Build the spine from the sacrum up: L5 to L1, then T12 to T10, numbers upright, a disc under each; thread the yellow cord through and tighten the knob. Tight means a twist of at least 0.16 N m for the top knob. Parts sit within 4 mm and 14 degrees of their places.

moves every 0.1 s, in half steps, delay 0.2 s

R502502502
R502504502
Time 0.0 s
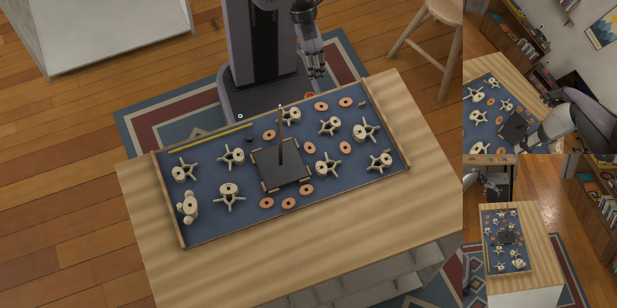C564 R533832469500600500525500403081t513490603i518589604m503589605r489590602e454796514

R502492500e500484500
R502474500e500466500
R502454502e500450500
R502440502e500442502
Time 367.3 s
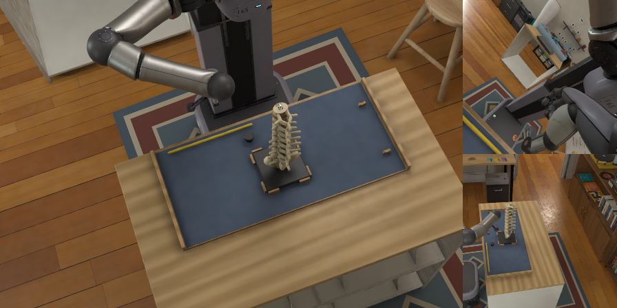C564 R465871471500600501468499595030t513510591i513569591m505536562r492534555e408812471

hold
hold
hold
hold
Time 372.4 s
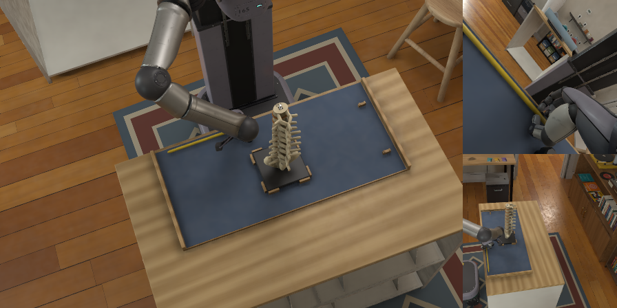C564 R477922467500600500468500595002t515529590i515551591m505537563r492534556e433832456

Ri500496500
Ri500496500
Ri500496500
Rt501509497i501494496m500500498r500500499
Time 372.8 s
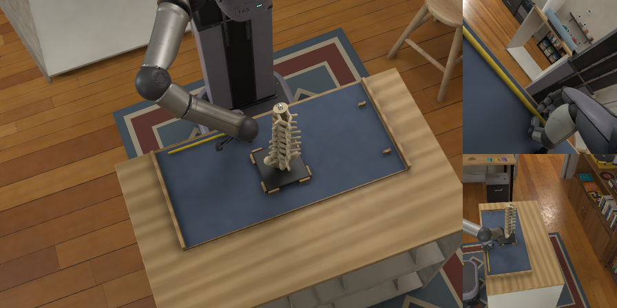C564 R477922467500600500468500595004t514525590i516546591m505537563r492534556e433832456

Rt502517491i503487490m500500497r500500497
Rt503523486i504483485
Rt503520488m500500497
Rt503520489i505481485r500500498
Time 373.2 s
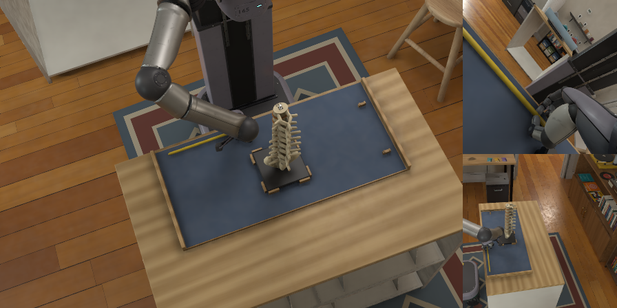C564 R477923467500600500468500595000t515528589i516543590m505537561r492534555e433832456

Rm500500497r500500498
R500496502500500498500r500500498
R500486500502500492500m500500497r500500498
R500474498506502484500
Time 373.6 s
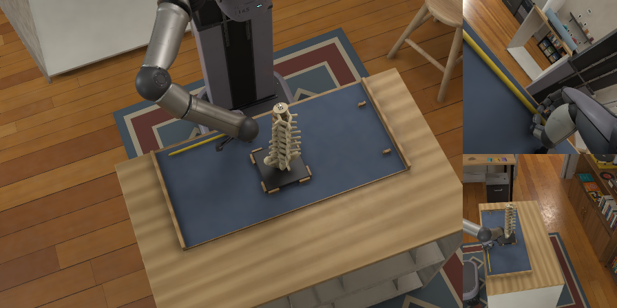C564 R477922467500600500468500595000t515530589i516543591m506537558r492534552e433832456

R498460492509504478500i505481483m500500498r500500498
R497458476507514476500m500500498r500501498
R499464452505526480500
R500476430502538486500
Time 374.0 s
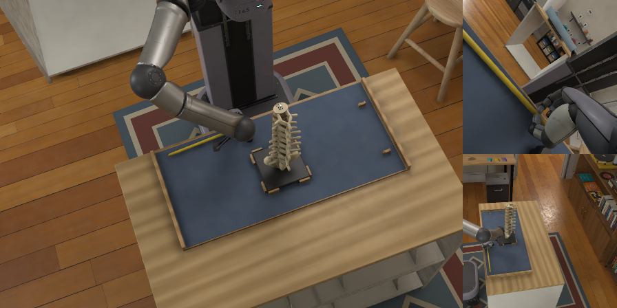C564 R477919467506600503468500595000t515530589i516543591m506537555r492534550e429830457

R501488414502546492500t503520488m500501499r500501499
R495498404500550498500
R489508402500552502500
R483516403500550508500
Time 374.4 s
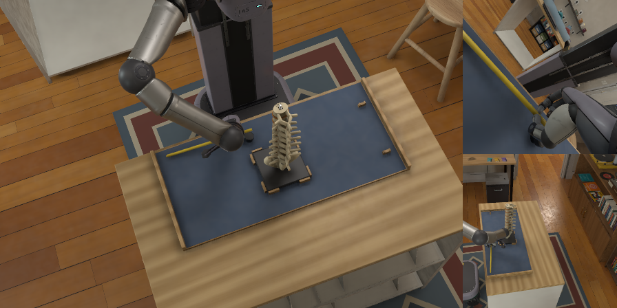C564 R477914457516599503485500599000t515530589i516543591m506537554r492535548e423829460

R481530413502546514500e522524493
R480536427501538520500e532528489
R486540446503528520500
R491534466501518518500
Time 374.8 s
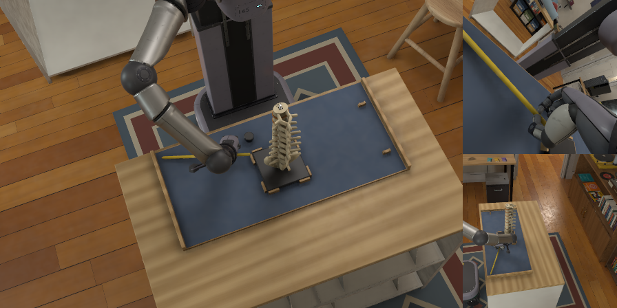C564 R475916442513599499513499599000t515530589i516543591m506538553r492536547e425831459

R495528482502510514500
R498518494
hold
R502504502500500502500
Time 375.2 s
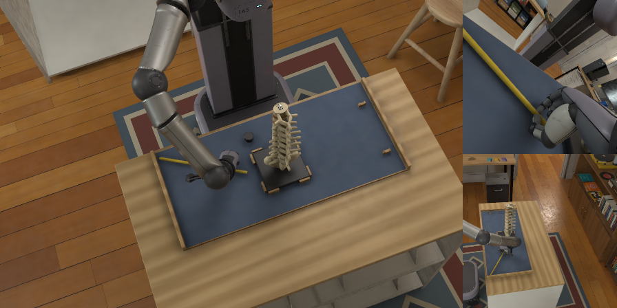C564 R472921435503600500526499597000t515530589i516543591m506538553r492536547e431836457

hold
hold
Rt502515492i504484488
R500502502t500505498i501494497
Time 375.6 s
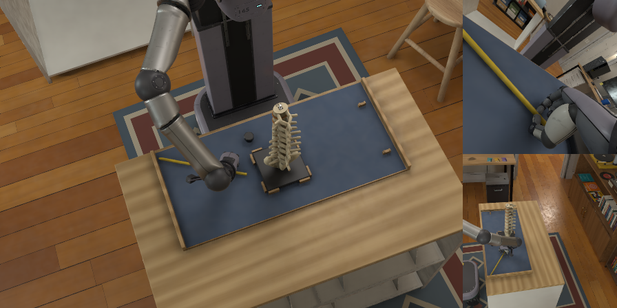C564 R472922434501600500526499596000t515530589i516543591m506538553r492536547e432836457

Rt500499500i500501500
Rt500498500i500502500
Rt500497500i499503500
Rt500496500i499504500
